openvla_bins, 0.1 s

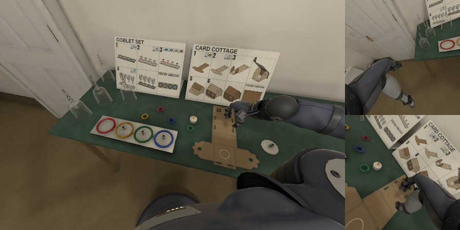R 264 25 571, 0 62 78, -23 -76 60, 36, tips 15 21 124, 24 72 125, 6 72 125, -10 40 66, -21 39 60. L -562 98 234, 0 62 78, 34 73 -59, 96, tips 15 12 123, 21 -106 124, 4 -106 125, -13 -107 122, -28 -104 102. Base. Head -20 51. Camera 558, 0 -62 -78

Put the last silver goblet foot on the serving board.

146 134 124 127 134 135 94 128 128 128 128 128 128 128 128 128 128 128 128 128 128 128 128 128 128 128 128 128 255 128 128 128 128 128 128 128 128 128 128 128 128 128 128 128 128 128 128 128 128
